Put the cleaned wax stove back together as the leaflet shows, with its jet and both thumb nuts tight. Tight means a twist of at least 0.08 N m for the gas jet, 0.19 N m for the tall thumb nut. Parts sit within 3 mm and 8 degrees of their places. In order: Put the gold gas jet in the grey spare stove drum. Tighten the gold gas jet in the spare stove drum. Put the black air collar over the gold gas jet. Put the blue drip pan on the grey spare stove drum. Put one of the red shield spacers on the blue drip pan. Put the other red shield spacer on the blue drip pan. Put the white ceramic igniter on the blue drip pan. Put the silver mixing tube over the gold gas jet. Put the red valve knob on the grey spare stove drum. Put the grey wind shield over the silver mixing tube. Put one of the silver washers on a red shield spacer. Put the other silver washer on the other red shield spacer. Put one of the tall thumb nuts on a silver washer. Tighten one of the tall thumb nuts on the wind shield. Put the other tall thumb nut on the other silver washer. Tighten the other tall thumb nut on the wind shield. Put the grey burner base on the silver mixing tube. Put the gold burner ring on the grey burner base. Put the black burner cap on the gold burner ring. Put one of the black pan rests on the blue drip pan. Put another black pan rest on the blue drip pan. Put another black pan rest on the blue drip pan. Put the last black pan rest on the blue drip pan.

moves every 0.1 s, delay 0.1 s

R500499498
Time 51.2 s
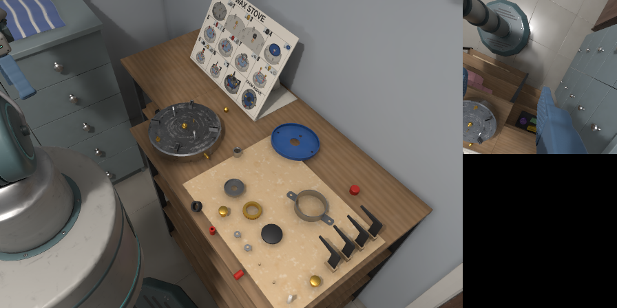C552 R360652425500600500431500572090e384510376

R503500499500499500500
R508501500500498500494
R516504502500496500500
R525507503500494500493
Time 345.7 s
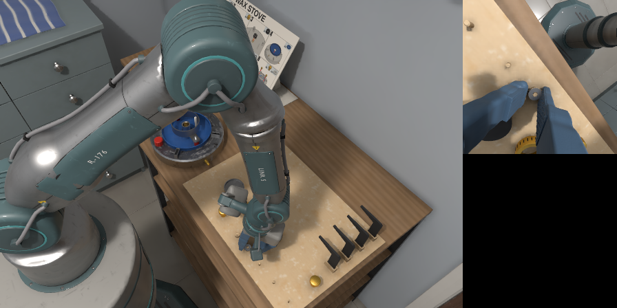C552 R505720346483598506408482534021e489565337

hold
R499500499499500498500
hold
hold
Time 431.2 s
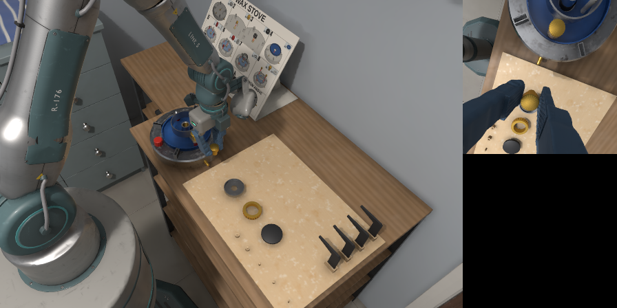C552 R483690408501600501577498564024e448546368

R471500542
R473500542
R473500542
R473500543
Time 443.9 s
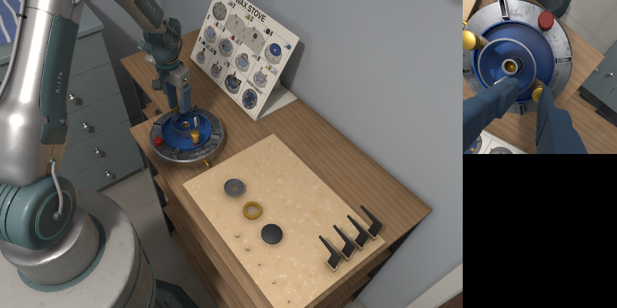C552 R453696449500600499433500574031e434559392

R500502499500554499500
R500502499500554499500
R500502499500553500500
R500502499500553500500
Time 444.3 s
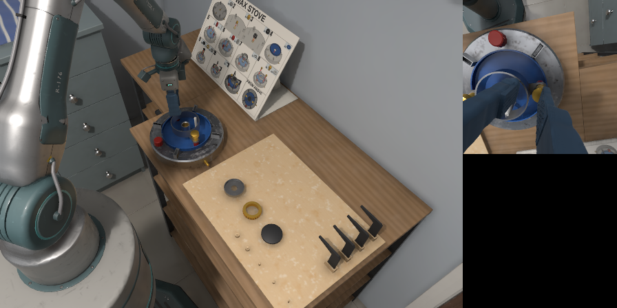C552 R453696449500600499506501600031e434558392

R501502499500554499500
R501502499500554499500
R501502499500554500500
R501502498500553500500
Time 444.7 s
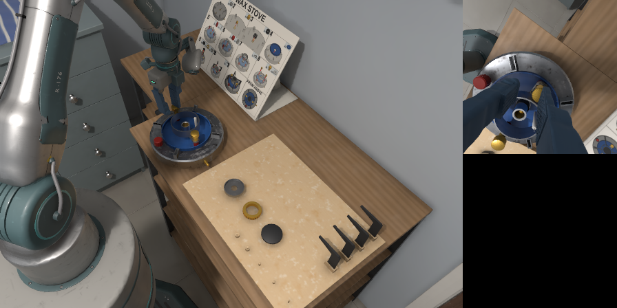C552 R453697450500600500575501566031e434558392

R501502498500552500500
R501502498500548499500
R501502498500539500500
R501502498500528500500
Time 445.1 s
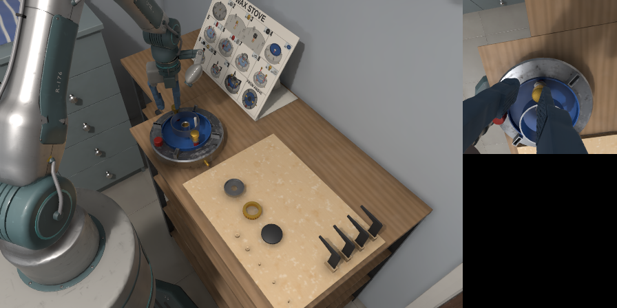C552 R453697450500600500600500503031e434558392

R501502498499516500500
hold
R501502497500501500500
hold
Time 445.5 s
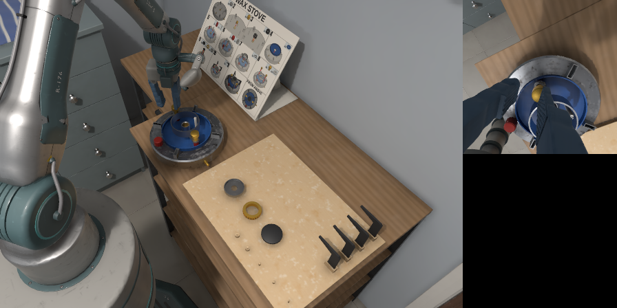C552 R453697450500600500599500489031e434558392

hold
R500498498
R500495498500498500500
R500495498500490500500
R500497498500480500500
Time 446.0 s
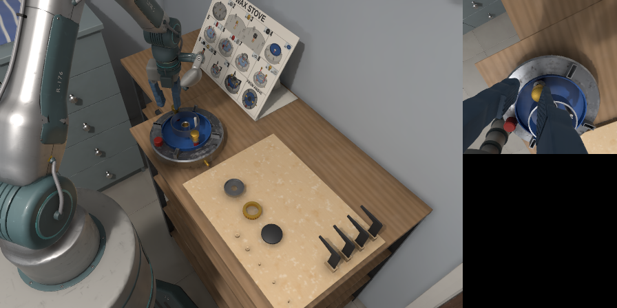C552 R453696450500600500600500492031e434558391

R500498499500467500500
R500498499500456500500
R499499499500450500500
R499499499500448500500
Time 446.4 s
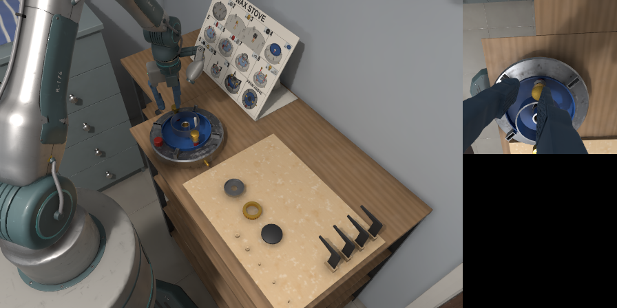C552 R453695449500600499590500545031e434558392

R500499499501448500500
R500499499501447501500
R500498498500447501500
R500498498500447500500
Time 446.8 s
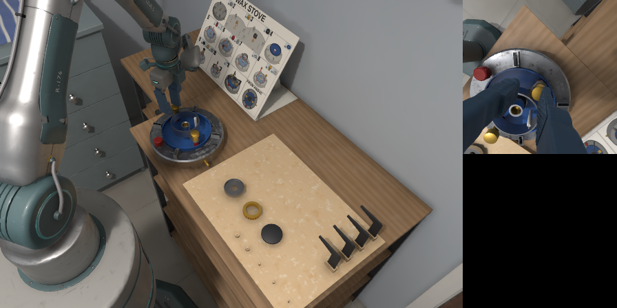C552 R453696450500600500531501595031e434558392

R500498499501447500500
R500499499500447500500
R500499499500447500500
R500499499500447501500
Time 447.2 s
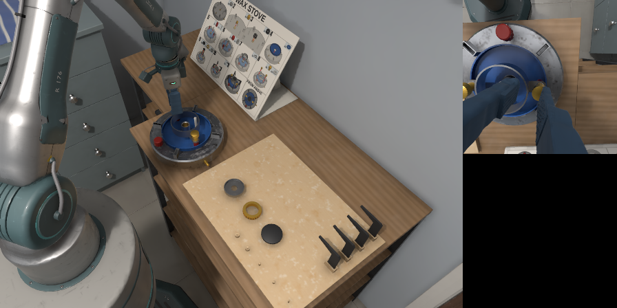C552 R453696450500600499454501589031e434558392

R500498498500447501500
R500498498500448500500
R500498499501448500500
R500498499500447501500
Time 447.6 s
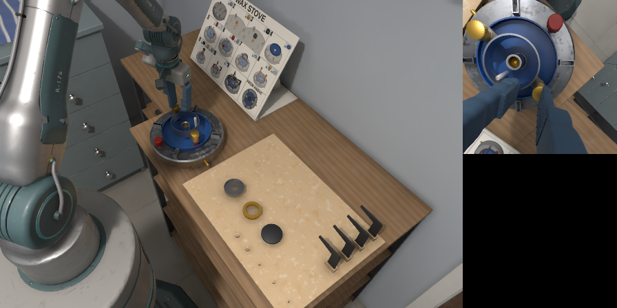C552 R453695450500600499404500529031e434558391

R500499499500447500500
R500499499500447500500
R500498498500447500500
R500498498500447501500
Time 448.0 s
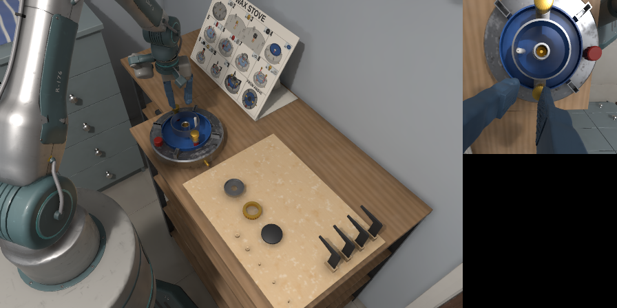C552 R453695450500600500412500452031e434558391

R500499498500447501500
R500499499500447500500
R500499499500447500500
R500499499500447500500
